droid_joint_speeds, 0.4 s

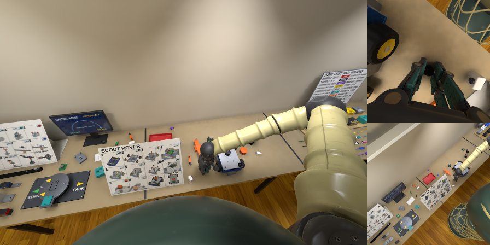R joints 82 49 52 121 59 57 66, 502 -212 791, 0 0 -100, -29 96 0, 22. Torso joints 825. Base. Camera 128 -15 1672, 66 -12 -74, -18 -98 0

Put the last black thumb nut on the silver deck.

[-0.02, 0.03, 0.04, 0.02, 0.01, 0.03, -0.02, 1.00, 0.000, 0.000, 0.000, 0.000]
